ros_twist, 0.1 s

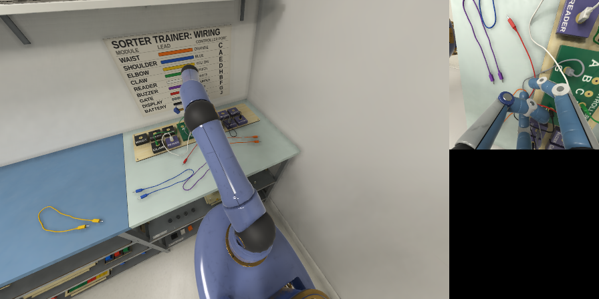R 595 -14 128, -23 8 -97, 91 -34 -24, 26, tips 0 29 103, 15 9 146, -15 9 147. Base. Camera 9 118 653, 57 -28 -77, -44 -90 0

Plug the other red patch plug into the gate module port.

twist: {linear: {x: -0.040, y: 0.077, z: -0.030}, angular: {x: 0.23, y: 0.51, z: -0.40}}
gripper: {position: 0.026}
thumb: {thumb_x: 0.000, thumb_y: 0.000, thumb_z: 0.000}
index: {index_x: 0.000, index_y: 0.000, index_z: 0.000}
middle: {middle_x: 0.000, middle_y: 0.000, middle_z: 0.000}
cmd_vel: {linear: {x: 0.000, y: 0.000}, angular: {z: 0.00}}
